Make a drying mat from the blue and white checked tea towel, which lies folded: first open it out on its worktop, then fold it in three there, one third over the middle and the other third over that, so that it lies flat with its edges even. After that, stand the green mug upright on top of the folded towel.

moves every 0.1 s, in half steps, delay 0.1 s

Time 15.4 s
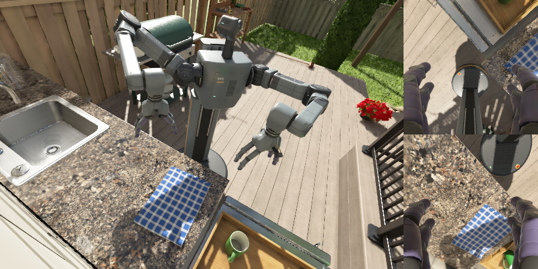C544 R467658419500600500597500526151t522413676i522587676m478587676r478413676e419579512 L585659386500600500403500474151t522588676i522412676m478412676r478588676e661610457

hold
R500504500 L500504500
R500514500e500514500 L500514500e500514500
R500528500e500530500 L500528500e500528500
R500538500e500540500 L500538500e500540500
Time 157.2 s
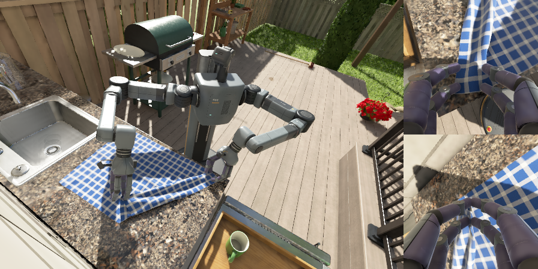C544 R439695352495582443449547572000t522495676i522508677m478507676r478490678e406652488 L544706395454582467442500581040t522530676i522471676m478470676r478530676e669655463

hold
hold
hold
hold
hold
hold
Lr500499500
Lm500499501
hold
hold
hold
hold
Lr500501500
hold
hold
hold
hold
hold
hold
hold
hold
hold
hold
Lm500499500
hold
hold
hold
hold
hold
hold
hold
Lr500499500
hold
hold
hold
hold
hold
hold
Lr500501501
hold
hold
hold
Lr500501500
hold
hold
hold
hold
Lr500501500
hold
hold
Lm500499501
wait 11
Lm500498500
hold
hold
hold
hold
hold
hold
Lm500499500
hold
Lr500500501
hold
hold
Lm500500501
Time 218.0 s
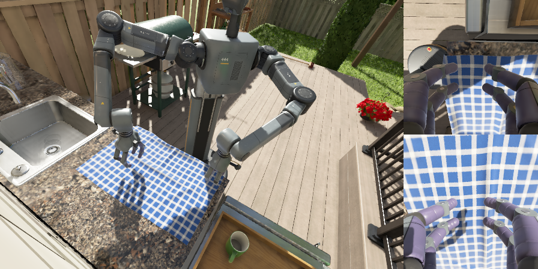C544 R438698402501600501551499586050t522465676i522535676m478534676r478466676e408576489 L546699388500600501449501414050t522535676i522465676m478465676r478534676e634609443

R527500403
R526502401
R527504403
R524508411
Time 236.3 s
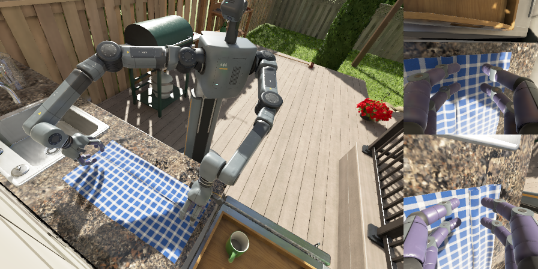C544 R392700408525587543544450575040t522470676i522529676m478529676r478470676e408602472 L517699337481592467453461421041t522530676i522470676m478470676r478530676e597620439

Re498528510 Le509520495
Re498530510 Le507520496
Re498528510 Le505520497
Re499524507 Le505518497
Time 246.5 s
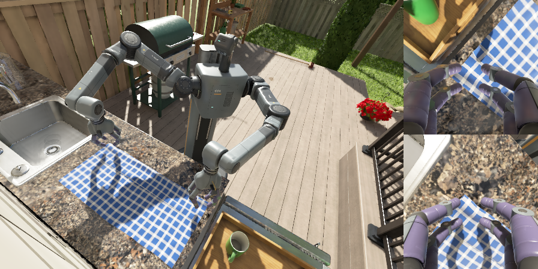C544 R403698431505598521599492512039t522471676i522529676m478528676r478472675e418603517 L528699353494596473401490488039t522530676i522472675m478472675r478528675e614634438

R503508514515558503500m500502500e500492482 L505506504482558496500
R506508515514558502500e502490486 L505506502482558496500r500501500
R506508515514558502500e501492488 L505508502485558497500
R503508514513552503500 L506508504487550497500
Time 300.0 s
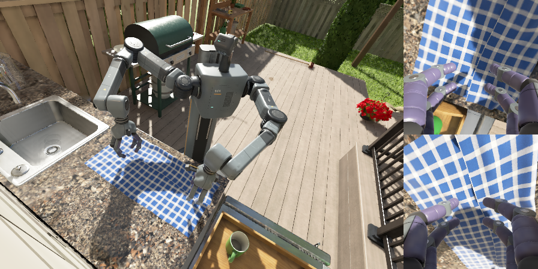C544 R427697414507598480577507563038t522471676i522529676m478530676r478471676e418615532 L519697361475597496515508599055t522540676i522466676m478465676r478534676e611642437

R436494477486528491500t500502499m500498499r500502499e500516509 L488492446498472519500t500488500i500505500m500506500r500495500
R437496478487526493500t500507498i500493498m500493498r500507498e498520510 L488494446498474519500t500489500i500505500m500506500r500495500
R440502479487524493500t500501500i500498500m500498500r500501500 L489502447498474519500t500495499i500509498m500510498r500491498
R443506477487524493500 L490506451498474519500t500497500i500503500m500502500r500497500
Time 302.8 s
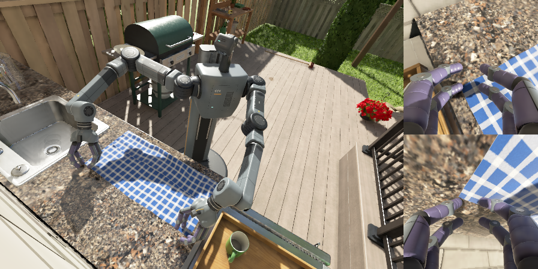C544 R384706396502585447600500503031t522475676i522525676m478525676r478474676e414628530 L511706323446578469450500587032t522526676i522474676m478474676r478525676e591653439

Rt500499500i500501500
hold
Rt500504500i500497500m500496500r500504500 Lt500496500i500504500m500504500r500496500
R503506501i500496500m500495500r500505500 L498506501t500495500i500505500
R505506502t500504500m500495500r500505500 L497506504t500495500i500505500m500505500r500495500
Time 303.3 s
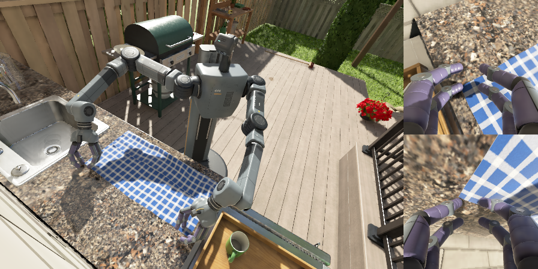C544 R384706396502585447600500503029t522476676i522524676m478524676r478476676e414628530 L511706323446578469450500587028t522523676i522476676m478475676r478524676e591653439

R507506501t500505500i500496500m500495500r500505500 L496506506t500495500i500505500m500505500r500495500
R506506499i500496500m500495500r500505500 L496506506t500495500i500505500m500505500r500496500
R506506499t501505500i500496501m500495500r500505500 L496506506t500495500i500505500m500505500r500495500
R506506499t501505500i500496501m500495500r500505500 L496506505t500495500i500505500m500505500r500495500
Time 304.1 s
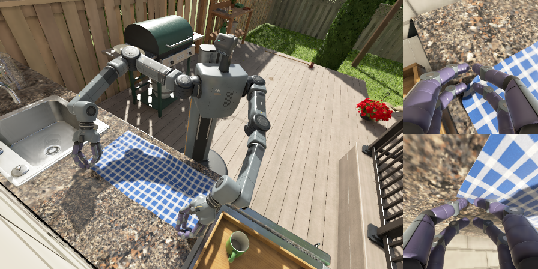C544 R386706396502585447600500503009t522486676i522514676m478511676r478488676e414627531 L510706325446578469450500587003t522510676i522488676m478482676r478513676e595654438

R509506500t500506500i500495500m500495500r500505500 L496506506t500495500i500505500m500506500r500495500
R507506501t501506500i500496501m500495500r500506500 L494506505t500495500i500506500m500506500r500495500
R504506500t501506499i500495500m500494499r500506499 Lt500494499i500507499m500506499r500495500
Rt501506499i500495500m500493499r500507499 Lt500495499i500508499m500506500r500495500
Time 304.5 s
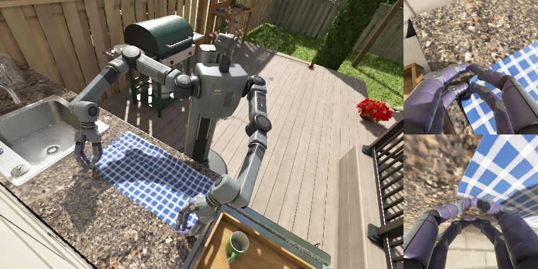C544 R388706397502585447600500503000t521492677i522508676m478508677r478492677e414627531 L509706326446579469450500587000t522507677i522491678m478487677r478508676e597654438

Rt500506500i500494500 Lm500507499r500494499
Rt500503499i500497499m500496498r500504498 L498508501
R501508497t500509496i500489495m500486494r500514494 Lt500494497i500509496m500506497r500494497
Rt500515492i500481490m500478489r500522489 Lt500489495i500516492m500513494r500488494
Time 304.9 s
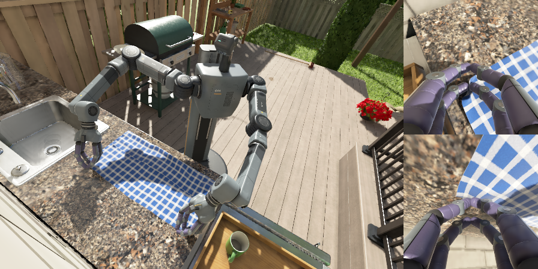C544 R388706397502585447600500503000t522493677i522507677m478507678r478493678e414627531 L509706326446579469450500587000t522507678i522492679m478487677r478507677e597654438

Rt501518491i500475488m500472486r500528486 Lt500484492i500523488m500521490r500480490
Rm500473486 Lt500481490i500527485m500526488r500476487
hold
Li500527486
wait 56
R500500500i500476488r500526486
R500492500t500509494i500485491m500483490r500517490
R497486499501500497500t500492498i500504497m500504496r500496496
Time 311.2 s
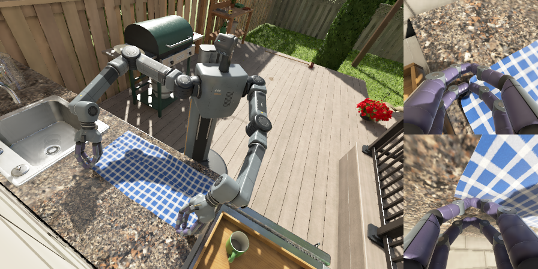C544 R388706397502585447600500503000t522494677i522507677m478507677r478493678e414626531 L509706326446579469450500587000t522506677i522493678m478488677r478506676e597654438

R494486501500500496500t500485499i500519500m500519499r500481499
R495492503t500484500i500522501m500521500r500479500
R495498503t500485501
R495500503i500507500
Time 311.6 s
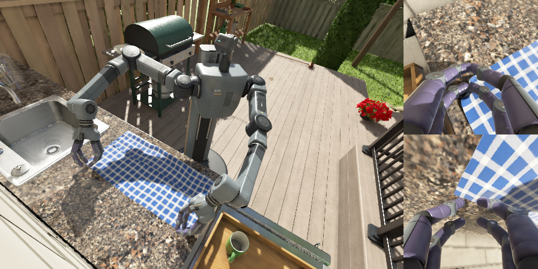C544 R387704397504585447600498503027t522478675i522524676m478524676r478476676e415627532 L509706326446579469450500587000t522506677i522493678m478488677r478506676e597654438

R495502503
R495502503
R496500502
R498500501
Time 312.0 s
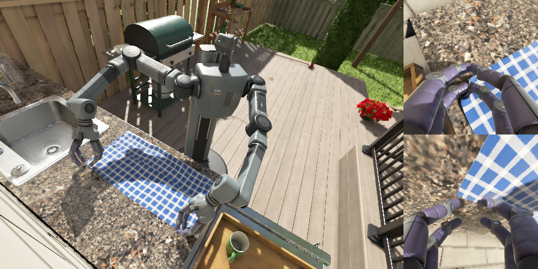C544 R386704398504585447600498503038t522471676i522528676m478528676r478472676e415627532 L509706326446579469450500587000t522506677i522493678m478488677r478506676e597654438

hold
hold
hold
hold
R499502498
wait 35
R499508494499512498500
R497516490499520498500e499490494
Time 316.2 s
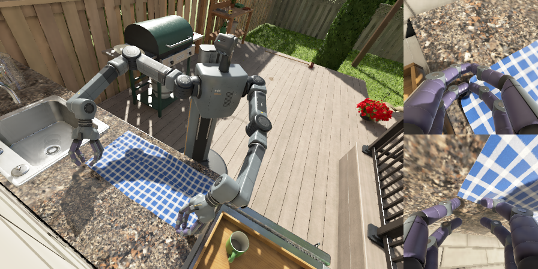C544 R386704398504585447600498503038t522471676i522528676m478528676r478472676e415627532 L509706326446579469450500587000t522506677i522493678m478488677r478506676e597654438

R498518492500514500500e497494490
R498514496500506500500e498500496
R499508498
hold
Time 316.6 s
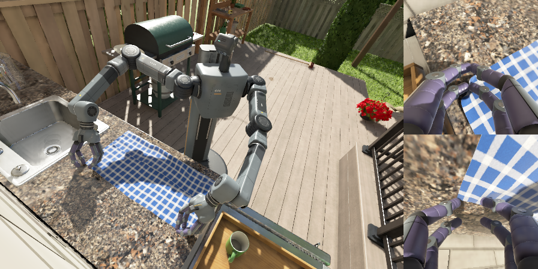C544 R385706397499584446600497493037t522472676i522528676m478528676r478472676e414625531 L509706326446579469450500587000t522506677i522493678m478488677r478506676e597654438

R500508500502500499500
hold
Rt501498501
hold
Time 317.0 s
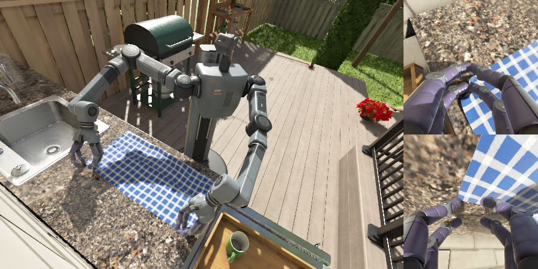C544 R385706397498585447600497493037t522472676i522528676m478528676r478472676e414625531 L509706326446578469450500587000t522506677i522493678m478488677r478506676e597654438

Rt501501501i500498500m500498500r500503500
R502508499t501504500i500495500m500495500r500505500
R506508499t500505500r500505500
R508508498t500505500i500495500m500495500r500505500
R508508498t500505500i500495500m500495500r500505500
R508508498t501505500i500495500m500495500r500505500
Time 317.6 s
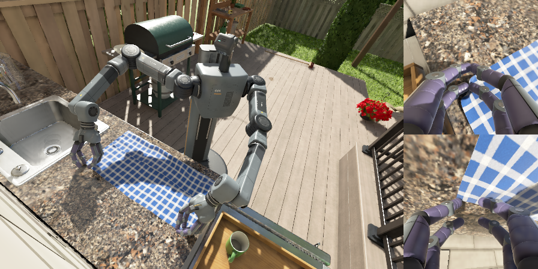C544 R386706397498585447600498492029t521475676i522523676m478523676r478477676e415625531 L509706326446579469450500587000t522506677i522493678m478488677r478506676e597654438

R510508497t501505500i500495500m500495500r500505500
R511508499t501506500i500495500m500495500r500505500
R511508499t501506500i500495500m500495500r500505500
R510508497t501506500i500495500m500495500r500505500
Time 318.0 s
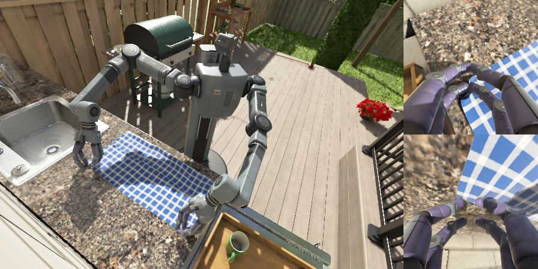C544 R387706396498585447600498492017t521480676i522517676m478517676r478484676e415624531 L509706326446579469450500587000t522506677i522493678m478488677r478506676e597654438

R508508498t501506500i500495500m500495500r500505500
R510508497t501506499i500495500m500495500r500505500
R510508497t501507499i500495500m500495500r500505500
R508508498t501506500i500495500m500495500r500506500
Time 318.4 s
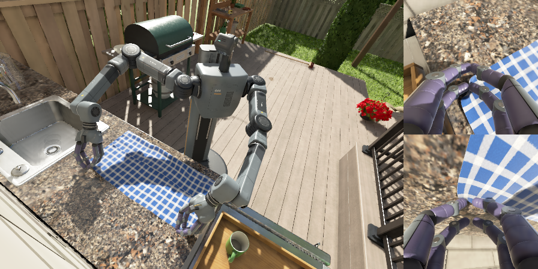C544 R389706396498585447600498492006t522486676i522511676m478511676r478490676e415623531 L509706326446579469450500587000t522506677i522493678m478488677r478506676e597654438

R508508498t500505500i500495500m500495500r500506500
R506508499t500505500i500495500m500494500r500506500
Rt501506500i500494500m500493499r500506499
Rt501506499
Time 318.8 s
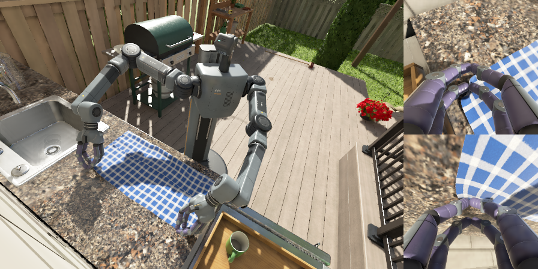C544 R389706396498585447600497492000t521490677i522506677m478508678r478493678e415623531 L509706326446579469450500587000t522506677i522493678m478488677r478506676e597654438

Rt501507499
Rt501508497i500491496m500488495r500513495
Rt501513493i500483491m500480490r500521490
R504510498t501519490i500475486m500472485r500527485
hold
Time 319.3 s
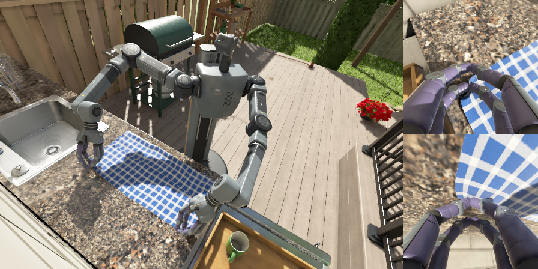C544 R390706396498585447600497492000t522492677i522505677m478507678r478494678e415623531 L509706326446578469450500587000t522506677i522493678m478488677r478506676e597654438

Rm500473486
Rr500526486
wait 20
R502500499t501517491i500476487m500474486
R502492499t501508495i500488493m500485492r500514492
R499486498500506500500t500489498i500510498m500508497r500491497
R495486498502510499500t500484499i500523499m500523498r500478498
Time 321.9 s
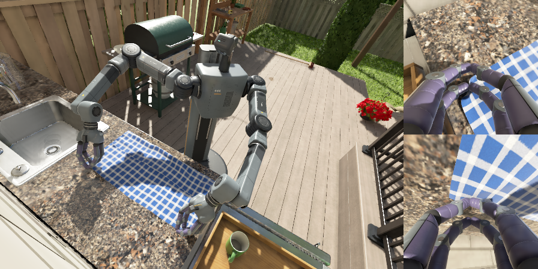C544 R390705396498585447600497492000t522491676i522505676m478507677r478493677e415623531 L509706326446579469450500587000t522506677i522493678m478488677r478506676e597654438

R495492498504512500500t500478501i500526501m500525500r500475500
R492498497504516500500i500519501
R493502499503516501500e501484488
R493500499503516501500
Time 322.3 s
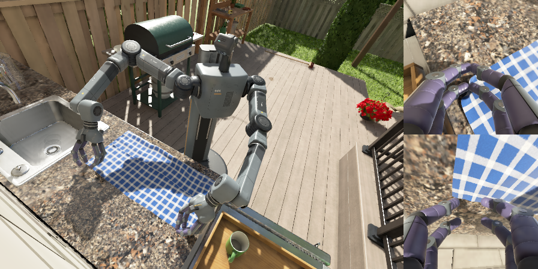C544 R388704396493586450598497481042t522469676i522531676m478531676r478469676e416618529 L509706326446579469450500587000t522506677i522493678m478488677r478506676e597654438

R491500500504516500500
R493502499504516500500
R493502499503514501500
R493500499502512499500
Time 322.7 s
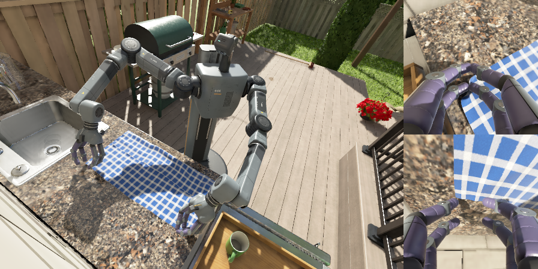C544 R386704396487587453595498469045t522468676i522532676m478533676r478467676e416614526 L509706326446579469450500587000t522506677i522493678m478488677r478506676e597654438

R495500498502510499500
R495502498503508501500
hold
R500500500502502499500
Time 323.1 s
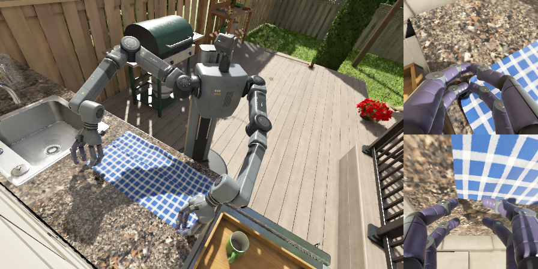C544 R385704396484588455593498463045t522468676i522532676m478533676r478467676e416611524 L509706326446579469450500587000t522506677i522493678m478488677r478506676e597654438

hold
R501500497500500500500
R501500497
hold
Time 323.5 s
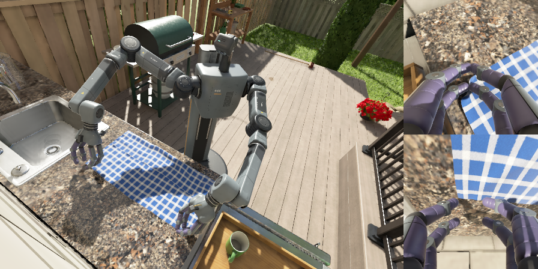C544 R385704396484588456593498462045t522468676i522532676m478533676r478467676e416611524 L509706326446579469450500587000t522506677i522493678m478488677r478506676e597654438

hold
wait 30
R510508497501500502500
R518516495
R513518495501500502500
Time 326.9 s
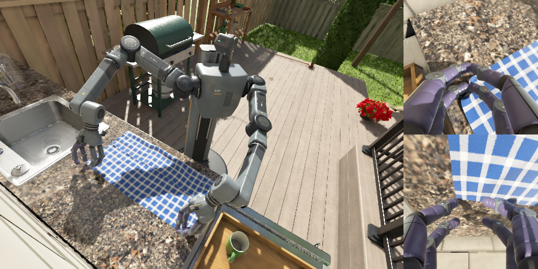C544 R386705396483588456593499462045t522468676i522532676m478533676r478467676e416611523 L509706326446579469450500587000t522506677i522493678m478488677r478506676e597654438

R505516497
hold
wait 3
R502506499t500505500i500496500m500495500r500505500
R505506497
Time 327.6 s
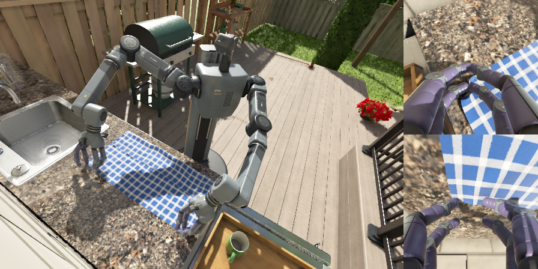C544 R387707396482588456593500462045t522468676i522532676m478533676r478467676e416610522 L509706326446579469450500587000t522506677i522493678m478488677r478506676e597654438

R507506496t500506500i500495500m500495500r500505500
R507506496t500506500i500496500m500495500r500505500
R507506496t501506500i500496501m500495500r500505500
R507506496t501506500i500496501m500495500r500505500
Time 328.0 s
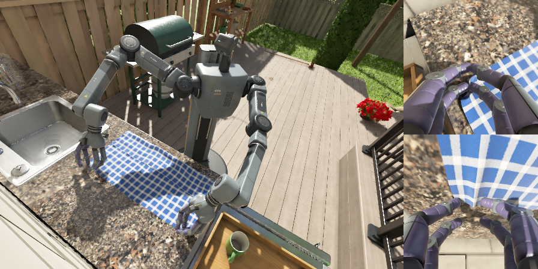C544 R389707395482588456593500462034t521473676i522527676m478526676r478474676e416609521 L509706326446579469450500587000t522506677i522493678m478488677r478506676e597654438

R507508496t501506499i500495500m500495500r500505500
R507508496t500506500i500495500m500495500r500505500
R507508496t500506500i500495500m500495500r500505500
R507508496t500505500i500495500m500495500r500505500e497506499
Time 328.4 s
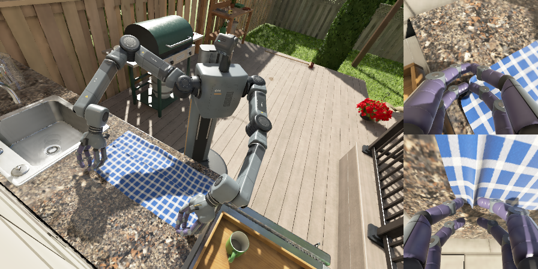C544 R390707395482588456593500462024t522479676i522522676m478521676r478480676e416609521 L509706326446578469450500587000t522506677i522493678m478488677r478506676e597654438

R507508496t500506500i500495500m500495500r500505500e497508499
R507508496t501506500i500495500m500495500r500505500
R506508495t501506500i500495500m500495500r500506500
R508508494t501507499i500495500m500495500r500506500
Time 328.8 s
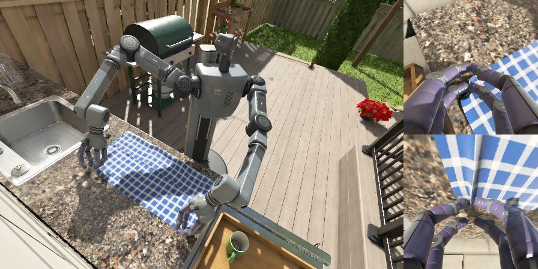C544 R391707394482588456593500462011t522485677i522516676m478514676r478486676e416609521 L509706326446578469450500587000t522506677i522493678m478488677r478506676e597654438

R509508495t500507499i500495500m500495500r500506500
R507508496t500506500i500495500m500494500r500506500
Rt500505500i500495500m500494500r500506500
R504508498t501506499i500495500m500494499r500507499
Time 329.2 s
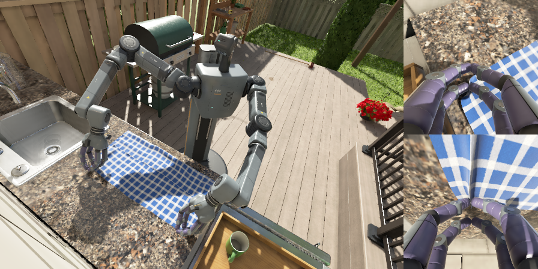C544 R392707394482588456593500462001t522490677i522511676m478509677r478492677e416609520 L509706326446579469450500587000t522506677i522493678m478488677r478506676e597654438

Rt501504498i500497499m500496498r500504498
Rt501510496i500489495m500488494r500513494
Rt500516493i500481491m500480490r500520490
Rt500519491i500476488m500475487r500525487
Rr500524487
Rm500476488
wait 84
R503492505 L503490505
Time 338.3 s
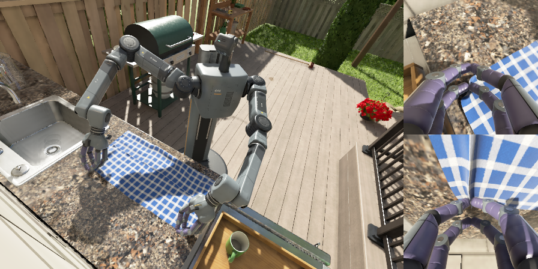C544 R393706394482588456593500462000t522491677i522510676m478507676r478494677e416609520 L509706326446579469450500587000t522506677i522493678m478488677r478506676e597654438

R506474512 L507472510
R508458520t500516493i500479491m500479490r500521490 L515458517
R515452528t500512495i500485494m500485494r500514493 L518454527
R517452534t500510496i500488495m500488495r500512495 L521452532
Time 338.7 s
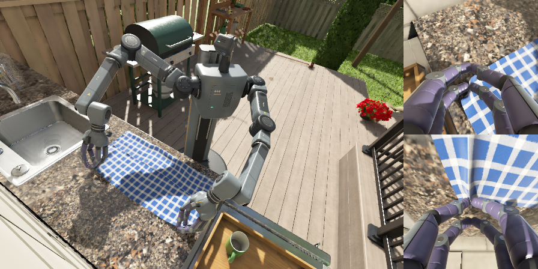C544 R394700397483588456593500462000t522491677i522510677m478508677r478494677e419606526 L511700329446579469450500587000t522506677i522493678m478488677r478506676e607652437

R517454536e524492546 L522454534
R517456536t500512495i500485493m500485493r500515493e525496548 L522456534
R517458534t500513494i500483492m500483492r500517492e521508545 L519458533
R511474521t501514493i500481491m500481490r500519490e510514529 L514472522
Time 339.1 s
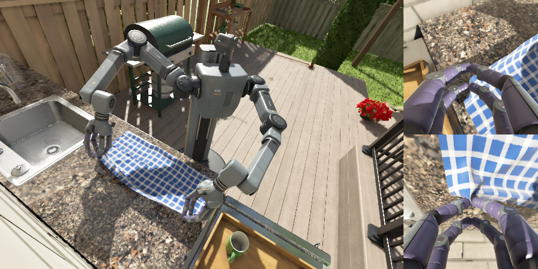C544 R397691404482588456593500462000t522491677i522511677m478508677r478494677e424605534 L515691335446578469450500587000t522506677i522493678m478488677r478506676e617649438

Rt501516493i500479490m500479490r500521489
Rt500514493i500481491m500481491r500519490
Rt500510496i500487495m500488495r500512495
R500500500 L500500500
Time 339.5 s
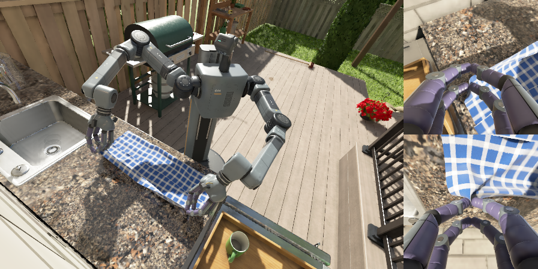C544 R399688407483588456593499462000t522491677i522511677m478507677r478494677e425607538 L517687338446579469450500587000t522506677i522493678m478488676r478506677e621648438

hold
R502496504r500513494
R502496504 L503498501
hold
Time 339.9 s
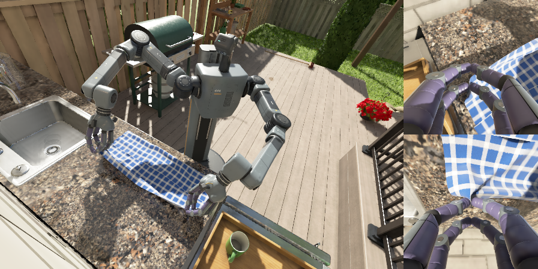C544 R399688407483588456593499462000t522491677i522511677m478508677r478494677e425607538 L517687338446579470450499587000t522506677i522493678m478488676r478506677e621648438

hold
hold
hold
hold
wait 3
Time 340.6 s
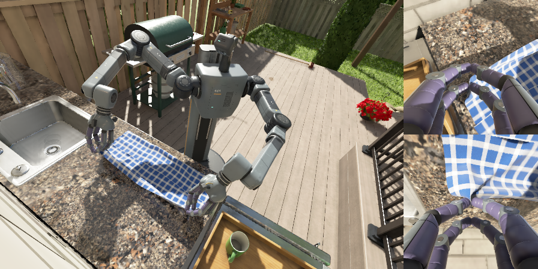C544 R399688407483588456593499462000t522491677i522511677m478508677r478494677e425607539 L517687338446579470450499587000t522506677i522493678m478488676r478506677e621648438

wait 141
Re499490498 Le500492500
R500500500e498484496 L500500500e500488500
Re495484496 Le500490500
R501502502e495484496 Le501492502
